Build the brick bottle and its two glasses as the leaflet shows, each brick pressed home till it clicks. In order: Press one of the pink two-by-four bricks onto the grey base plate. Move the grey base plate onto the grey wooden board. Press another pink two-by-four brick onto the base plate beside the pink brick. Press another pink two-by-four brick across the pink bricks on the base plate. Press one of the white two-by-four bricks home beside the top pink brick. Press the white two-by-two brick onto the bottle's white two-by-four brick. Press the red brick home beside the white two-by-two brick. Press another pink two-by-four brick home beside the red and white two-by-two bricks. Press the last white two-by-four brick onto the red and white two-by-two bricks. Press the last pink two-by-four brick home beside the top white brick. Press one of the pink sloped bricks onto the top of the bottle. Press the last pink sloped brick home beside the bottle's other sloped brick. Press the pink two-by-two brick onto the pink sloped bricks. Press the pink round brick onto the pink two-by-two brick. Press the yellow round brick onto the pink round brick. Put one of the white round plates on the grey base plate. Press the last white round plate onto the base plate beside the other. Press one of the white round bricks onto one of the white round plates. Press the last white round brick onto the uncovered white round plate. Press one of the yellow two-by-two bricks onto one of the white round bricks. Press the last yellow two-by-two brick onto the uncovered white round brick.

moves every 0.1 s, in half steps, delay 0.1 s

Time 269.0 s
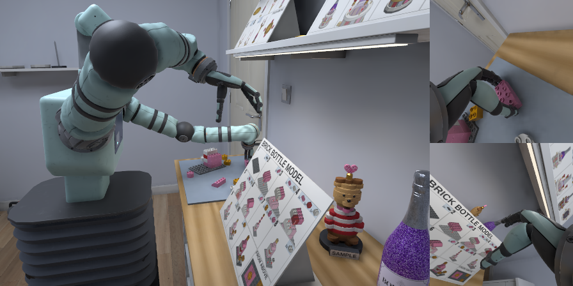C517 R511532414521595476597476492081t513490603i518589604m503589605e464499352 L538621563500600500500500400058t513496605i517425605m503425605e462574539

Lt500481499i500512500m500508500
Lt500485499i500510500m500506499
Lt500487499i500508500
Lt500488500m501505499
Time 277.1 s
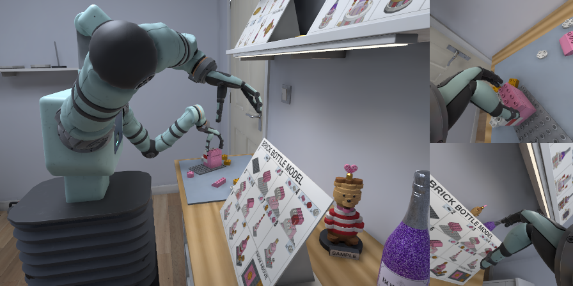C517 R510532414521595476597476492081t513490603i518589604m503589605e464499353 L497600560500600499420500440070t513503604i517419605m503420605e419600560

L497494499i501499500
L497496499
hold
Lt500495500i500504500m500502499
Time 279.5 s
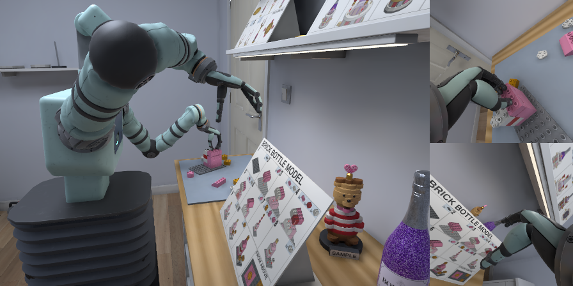C517 R511532414521595476597476492081t513490603i518589604m503589605e464499353 L497600560500600499420500440019t512476604i517445605m503445605e419600560

L498510501
L498514501m500499500
L497518499t501502500
L499524498m500498501
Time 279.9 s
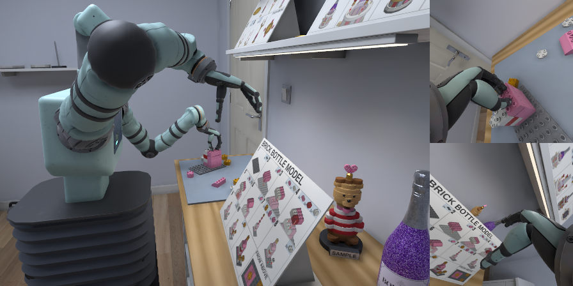C517 R510532414521595476597476492081t513490603i518589604m503589605e464499353 L496601559501600500420501440017t512475604i517445605m503445604e418600560

L498526501
L498524501t502503501i501499501m500498502
L498524501
Lt502504501i501498500m500497502
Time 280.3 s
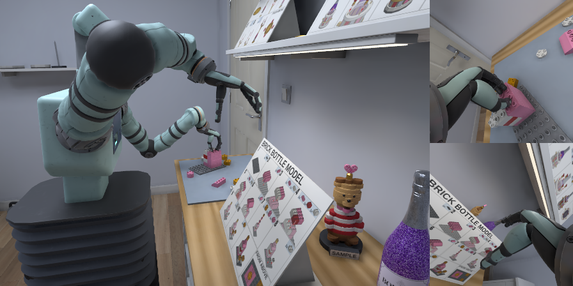C517 R510532413521595476597476492081t513490603i518589604m503589605e464499353 L496602559501600500420501440017t512475604i518445605m504445604e417600561

Li500498500
Lt502505502m500497503
L500524500t502503501m500497502
Lt502497500i500502500m500500501
Lt501496499
L501512502
L501500502i500503499
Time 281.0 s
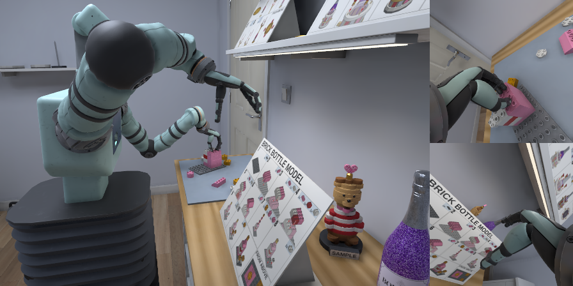C517 R510532413521595476597476492081t513490603i518589604m503589605e464499353 L496602559501600500420501440017t512474603i518445605m504445604e418600560

L500488500
L498480501
L496482499t501497500i500502500m500501500
L495490498t500505501i500497501m500499500
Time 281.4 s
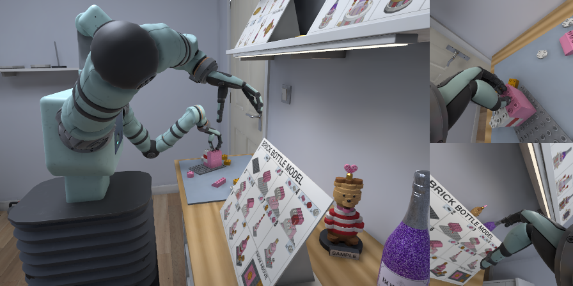C517 R511532414521595476597476493081t513490603i518589604m503589605e464499353 L497600560500600499420500440012t513472603i518448604m504446605e419600560

hold
Li500497501
Lt500503501
hold
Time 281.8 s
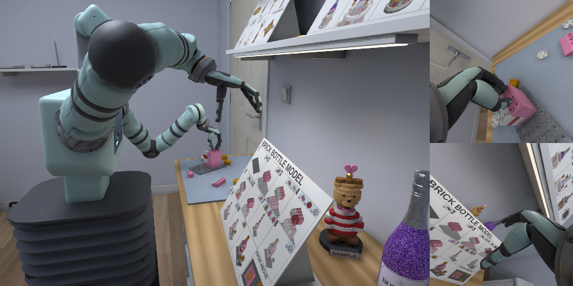C517 R510532414521595476597476492081t513490603i518589604m503589605e464499353 L497599560500600499420500440019t512476604i518445605m504445605e420600559

hold
L499498498
hold
hold
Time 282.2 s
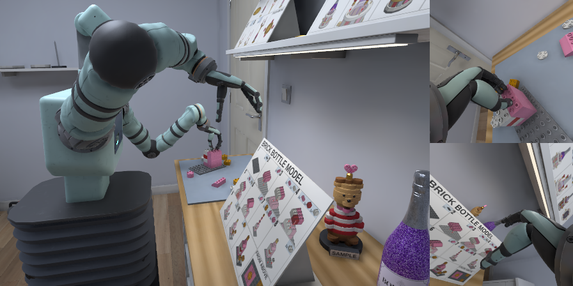C517 R510532414521595476597476492081t513490603i518589604m503589605e464499353 L497600560500600499420500440020t512477605i518444605m504445605e420600559

hold
L509482490500502500500t500505500i500495500m500494500
L522470479500506500500t500511500i500489500m500489500e538488495
L540474464500516500500t500515500i500484500m500484500
L557484452500524500500t500518500i500483500m500483500
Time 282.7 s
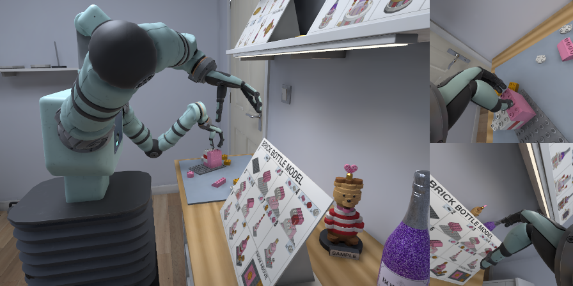C517 R510532414521595476597476492081t513490603i518589604m503589605e464499353 L501596556500600499418500443035t512484605i518437605m504437605e426598558

L559490447500528500500t500518500i500482500m500482500
L558492447500530500500t500514500i500487500m500487500
L559496447499532498500
L561500444499532498500
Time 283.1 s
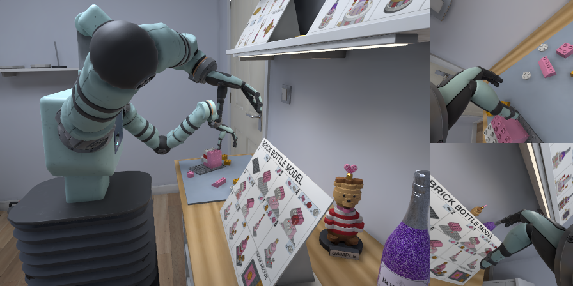C517 R511532414521595476597476492081t513490603i518589604m503589605e464499353 L514594545499600500408499462075t512505605i518416606m504417605e437593556

L561502446499532498500
L561506446499532498500
L560518449499530496500
L555532457499530496500
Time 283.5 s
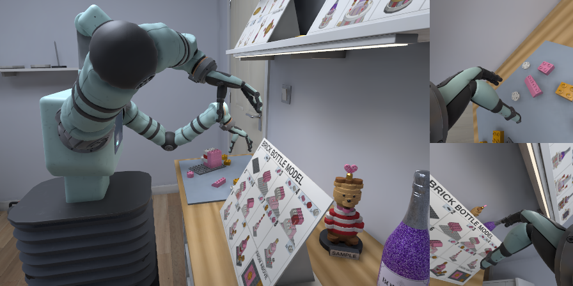C517 R511532414521595476597476492081t513490603i518589604m503589605e464499353 L528596533499600500401499485078t512506605i518415606m504416605e446588553

L536550470499526498500
L517564483499520498500
L502558495
L496542499499504498500
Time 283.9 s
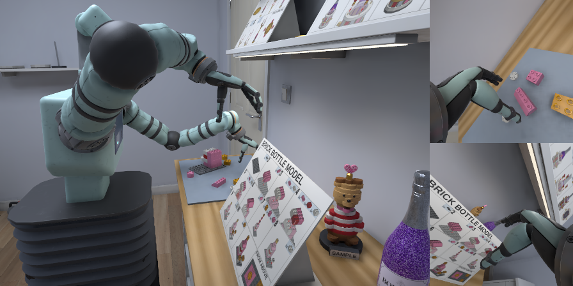C517 R511532414521595476597476492081t513490603i518589604m503589605e464499353 L535608527499600500400499502078t512506605i518415606m504416605e446589551

L496522501
L498506501
hold
hold
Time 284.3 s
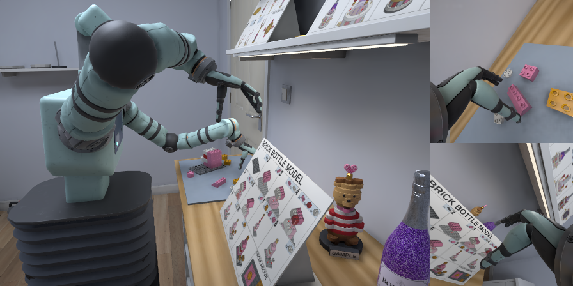C517 R510532414521595476597476492081t513490603i518589604m503589605e464499353 L535613527499600500400499503078t512506605i518415606m504416605e445590551

hold
hold
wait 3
L497508497
L495520493
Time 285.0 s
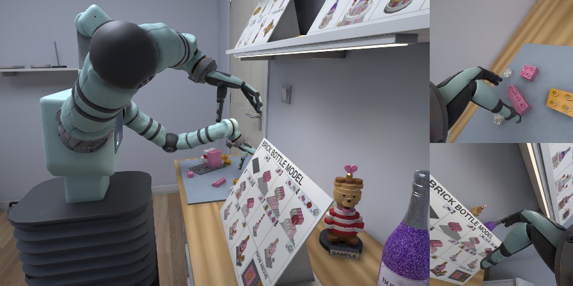C517 R511532414521595476597476492081t513490603i518589604m503589605e464499353 L535614527499600500400499503078t512506605i518415606m504416605e444590550

L494528489
L496530489499498498500
L497524492
L497516497
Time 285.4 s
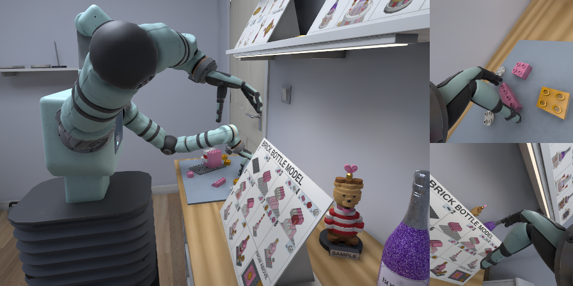C517 R511532414521595476597476492081t513490603i518589604m503589605e464499353 L535620524500600500400500502078t512506605i518415606m504416605e443593549

hold
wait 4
L496496501
hold
hold
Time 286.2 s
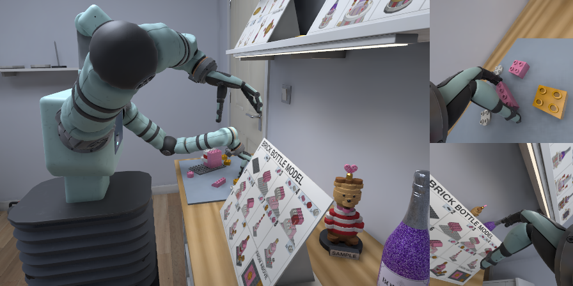C517 R511532414521595476597476492081t513490603i518589604m503589605e464499353 L534621524500600500400500502078t512506605i518415606m504416605e442593549

hold
Lt500495500i500505500m500505500
Lt500490500i500510500m500510500
Lt500496501i500502500m500502500
Lt501482500i500510501m500506500
Lt500499499i500502499m500503500
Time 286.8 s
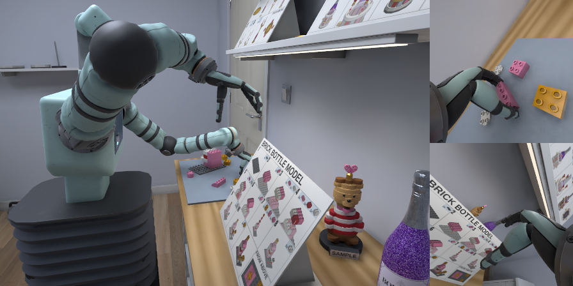C517 R511532414521595476597476492081t513490603i518589604m503589605e464499353 L534621524500600500400500502065t512499606i518422606m504422605e442593549

Lt500505499i500497499m500501500
Lt500489501i499508501m500505500
Lt502469498i499519500m500511499
Lt503456490i499529496m500518497
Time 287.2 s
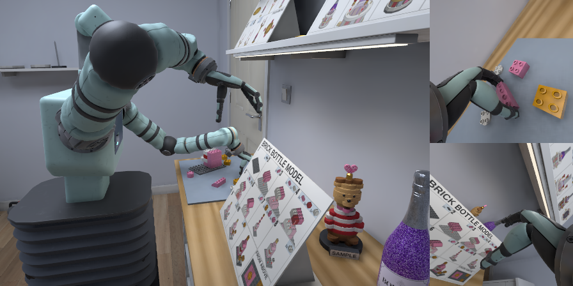C517 R511532414521595476597476492081t513490603i518589604m503589605e464499353 L534621524500600500400500502059t513496606i517424606m504424605e442593549

hold
hold
hold
hold
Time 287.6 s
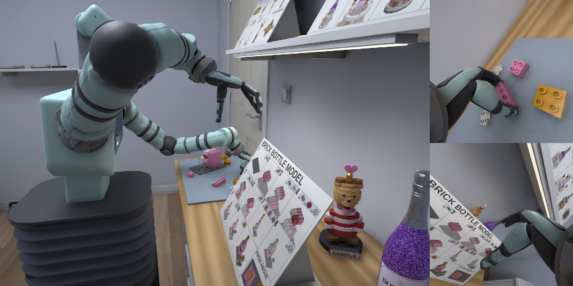C517 R511532414521595476597476492081t513490603i518589604m503589605e464499353 L534621524500600500400500502057t513495605i517426606m503425605e442593549

Lt502461491i500525496m501515497
Lt502462492i500524497
Lt501464493m500514498
Lt501465494i500521498m500513498
Lt501467494i500520498
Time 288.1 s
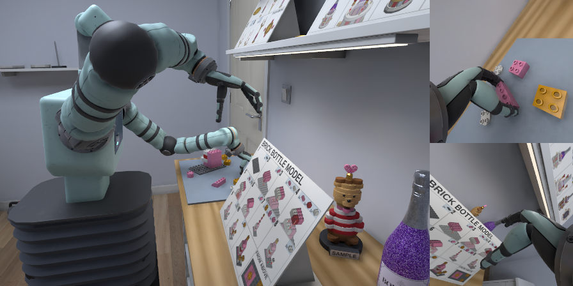C517 R511532414521595476597476492081t513490603i518589604m503589605e464499353 L534621524500600500400500502057t513496605i517426606m503426605e442593549

L498494501t501468495m500512499
L498472501i500519498
L498446501500502500500t501469496i500518499
L496428501500510500500
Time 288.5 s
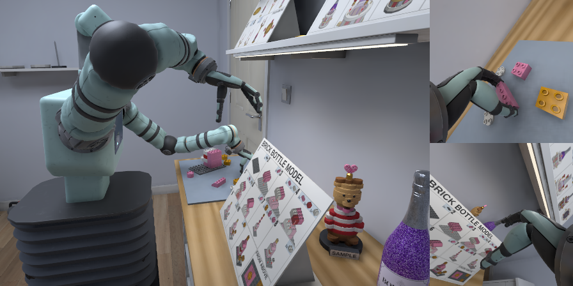C517 R511532414521595476597476492081t513490603i518589604m503589605e464499353 L534616524500600500400500502058t512496605i518426606m503425605e443592549

L494418502500518500500t502471496m500512498
L488416509500526500500t502470496
L481420518500532500500
L468438530498534501500t502471496i499518499m500511498
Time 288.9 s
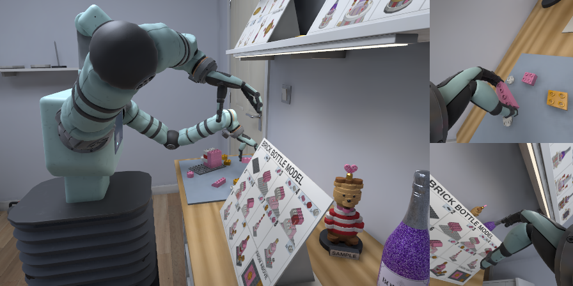C517 R511532414521595476597476492081t513490603i518589604m503589605e464499353 L532599526500600500402500521058t512496605i518426606m503425605e446585555

L457454545498534501500
L449468552498532501500
L446478556498532501500t501473497i500516499
L444486556500534500500t501474497m501510499
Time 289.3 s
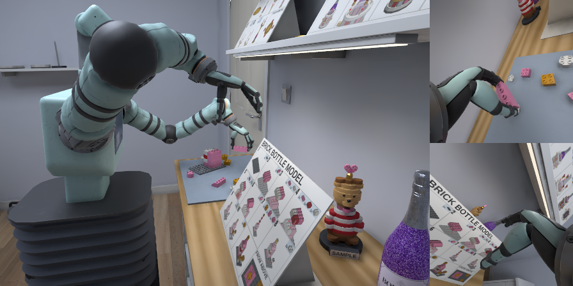C517 R510532414521595476597476492081t513490603i518589604m503589605e464499352 L522591537501600499410501544058t512496605i517426606m503425605e440582565

L444494558500534500500t501475497i500515499
L444498558499534503500
L444502556499534503500t501476498e461494529
L442504557498532501500t501477498i499513500m500509499
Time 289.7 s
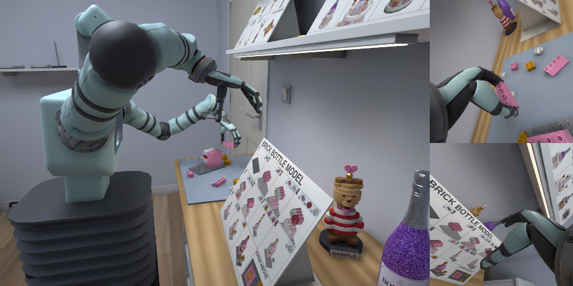C517 R510532414521595476597476492081t513490603i518589604m503589605e464499352 L510591550501600499425501566058t512496605i518426606m504425605e430581574

L441504555498532501500t501478498
L440508558501526502500i499512500
L443514559501518502500
L459522540501510502500e469508507
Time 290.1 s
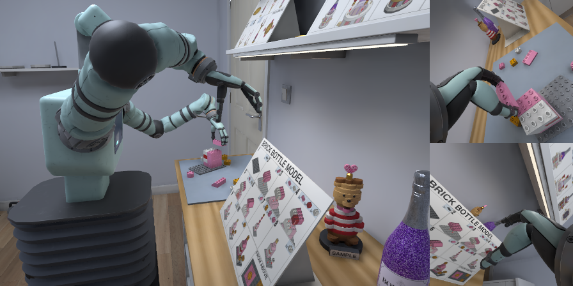C517 R510532414521595476597476493081t513490603i518589604m503589605e464499353 L498593562501600499439502579058t512496605i517425606m504425605e420580580

L479528518501504502500
L491520503
L497506499
hold
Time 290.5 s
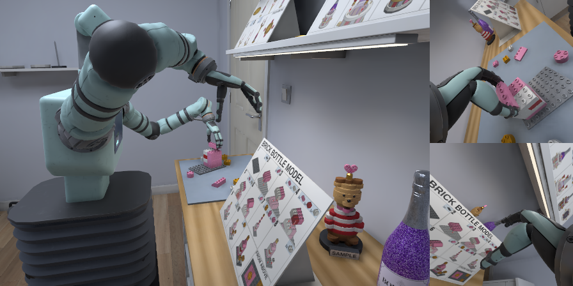C517 R511532414521595476597476492081t513490603i518589604m503589605e464499353 L495598565500600499440501580058t512496605i517425606m504425605e417582579

hold
hold
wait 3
L499498496
hold
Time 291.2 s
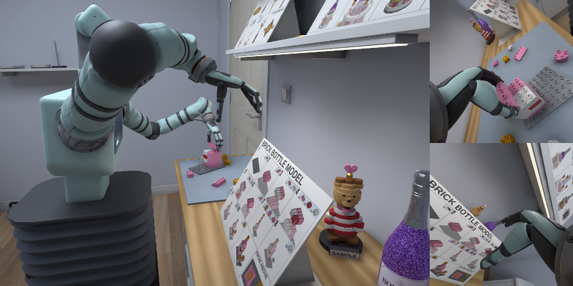C517 R511532414521595476597476492081t513490603i518589604m503589605e464499353 L495598564500600499440501580058t512496605i517425606m504425605e417582579

L497496499
hold
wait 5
L497500499500498500500
L498504501500496500500
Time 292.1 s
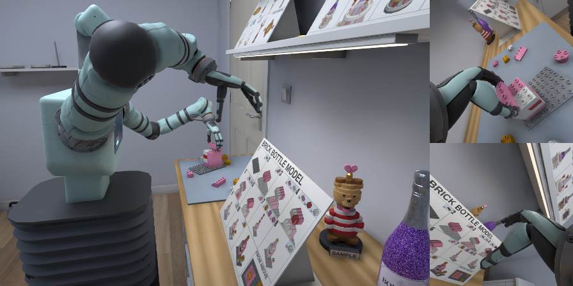C517 R510532414521595476597476492081t513490603i518589604m503589605e464499353 L495598564500600499440501580058t512496605i517425606m504425605e417582579

L498504501
L497504499
L497502499
L497502499
